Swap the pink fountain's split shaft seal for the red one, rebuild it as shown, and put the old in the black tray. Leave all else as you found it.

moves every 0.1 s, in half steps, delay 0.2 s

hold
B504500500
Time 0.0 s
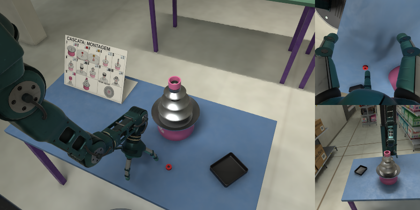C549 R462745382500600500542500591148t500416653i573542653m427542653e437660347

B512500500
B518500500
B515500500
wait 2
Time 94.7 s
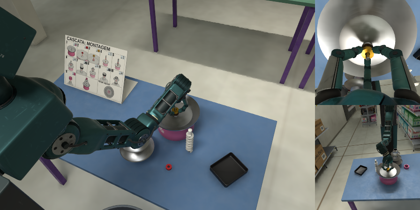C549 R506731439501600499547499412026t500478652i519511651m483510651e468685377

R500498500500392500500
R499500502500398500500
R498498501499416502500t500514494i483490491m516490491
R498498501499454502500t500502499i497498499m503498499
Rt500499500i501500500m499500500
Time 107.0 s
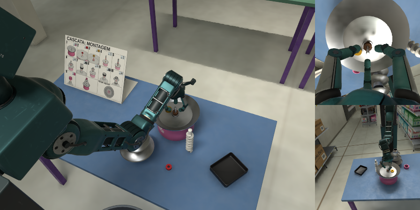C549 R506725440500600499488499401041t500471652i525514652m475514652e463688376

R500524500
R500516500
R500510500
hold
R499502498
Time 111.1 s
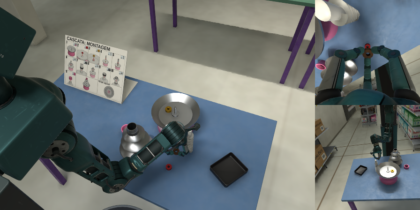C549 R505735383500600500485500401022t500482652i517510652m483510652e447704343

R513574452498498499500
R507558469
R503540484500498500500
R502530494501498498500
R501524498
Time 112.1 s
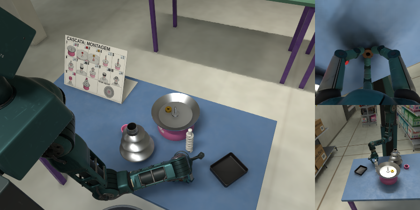C549 R509760368500600500486500401021t500482652i517510652m483510652e442705338

Rm517492491
R500504500t500510496i486493494m513494494
Rt500503499i495498498m505498498
Rt500499500i501500500m499500500
Rt500499500i501501500
R500504500t500498500i502501500m499501500
R502494499t500497500i502501500m498501500
R501484498t500493500i505503500m495503500
R499472502t500491500i507504500m493504500
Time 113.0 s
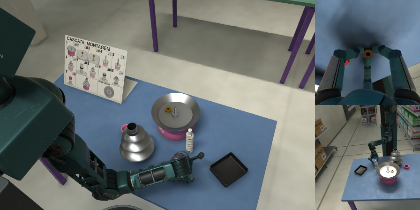C549 R509760368500600500486500401026t500480652i519511652m481511652e442705338

R494466505t500493500i505503500m495503500
R481450513499504502500
R465440525499506502500t500498500i502501500m498501500
R450454541500508500500t500497500i502501500m498501500
R441480551500506500500m498501500
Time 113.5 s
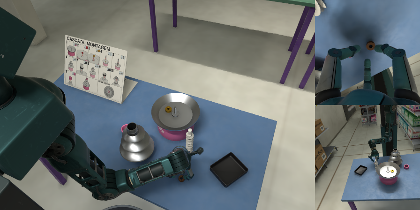C549 R507750370500600499484499401041t500471652i525514652m475514652e442706338

R449512545
R464532535
R482534519500498500500
R494522506500496500500
R500510500
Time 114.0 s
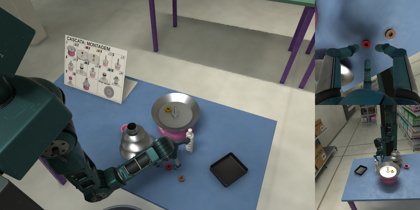C549 R495750381500600499482499402046t500468652i527515652m473515652e433706338

hold
hold
R504508501
R509518505
R510528503
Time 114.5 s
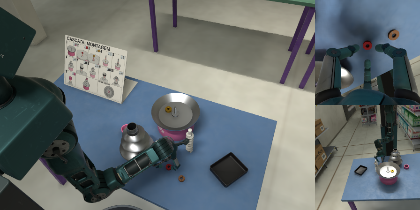C549 R494753381500600499483499401046t500468652i527515652m473515652e432706337

R508532502
R504526501
R500516500
R498510499
hold
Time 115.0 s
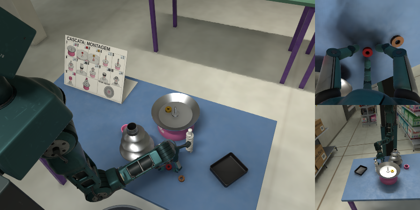C549 R496759382500600499483499401046t500468652i527515652m473515652e434706338

hold
Rt500502500i498499500m502499500
Rt500508500i493496500m507496500
Rt500512500i490494500m510494500
R500490500t500512500i490494500m510494500
R500480500t500502499i497498499m503498499
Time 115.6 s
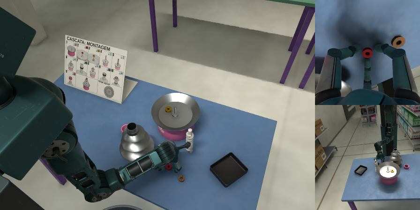C549 R496760382500600499483499401038t500473652i524514653m476514652e433706338

R500474500t500507497i490494495m509495495
R500476500t500511495i485491492m515492492
R500484500t500513495i484491492m516491492
Rt500511495
Rt500506497i492496496m508496496
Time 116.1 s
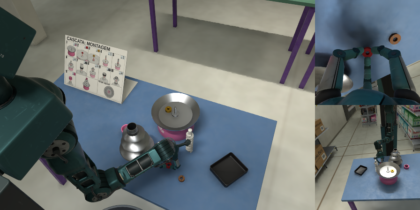C549 R496755382500600499483499401015t500484650i513507650m487508650e433706338

Rt500504499m506497498
Rt500492505i509505506m491505506
Rt500492504i506503504m494504504
R500494500t500490503i509505504m491505504
R500488500t500488501i512507502m489507502
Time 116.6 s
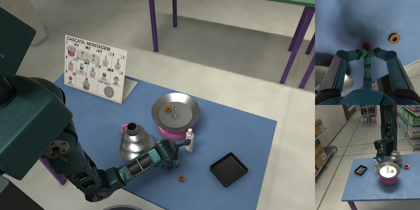C549 R496755382500600499483499401005t500488650i509505649m491505649e434706338

R500486500t500486501i514508502m486508502
R500488500i512507501m488507501
R500492500
hold
Rt500499500
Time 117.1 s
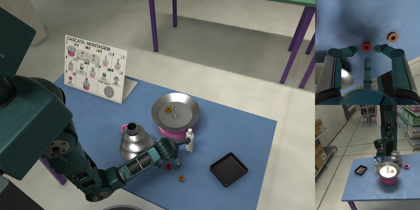C549 R496752382500600499483499401042t500470652i525514653m475514653e434706338

hold
hold
R497510503
R496522505
R497532503
R499536502
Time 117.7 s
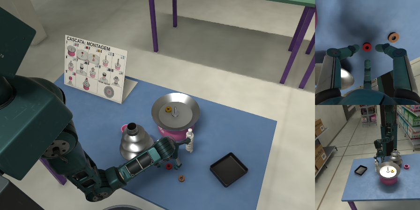C549 R496753382500600499483499401046t500469652i527516653m473516653e434706338

R500530500
R500520500
R500510500
R500506500
hold
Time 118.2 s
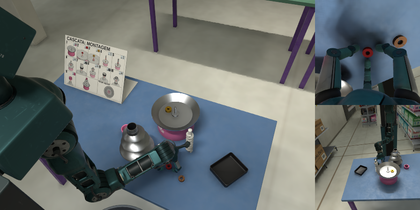C549 R496760383500600499483499401046t500469652i527516652m473516652e433706338

hold
Rt500505500i495497500m505497500
Rt500511500i490494500m510495500
R500500500t500512500m510494500
R501490498t500512500i490494500m510494500
R500478500t500503499i495497498m505497498
R500472500t500507497i490494495m510494495
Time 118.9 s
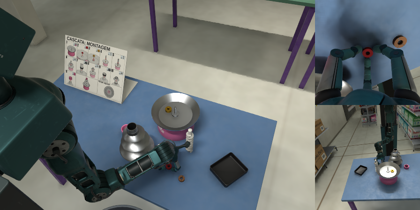C549 R496760383500600499483499401030t500478652i520512653m479512653e433706338

R500478500t500511494i484491491m516491491
R500490500t500512494i484491491
hold
Rt500510495
hold
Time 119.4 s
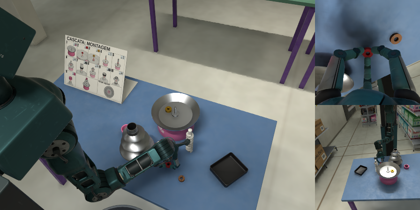C549 R496755383500600499483499401022t500482652i517510652m483510652e433706338

R498492499500502500500
R498480499500506500500
R496458501500506500500
R493430504500508500500
R494410519
